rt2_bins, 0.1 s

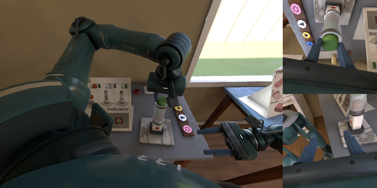R 360 -7 162, -57 74 -35, 79 61 0, 62. L 350 185 259, 23 13 -97, -49 87 0, 37. Base. Head 43 42. Camera 90 57 538, 54 51 -67, 68 -73 0

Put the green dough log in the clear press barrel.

0 128 128 128 128 128 128 112 129 128 127 128 128 128 183 128 128 128 128 128
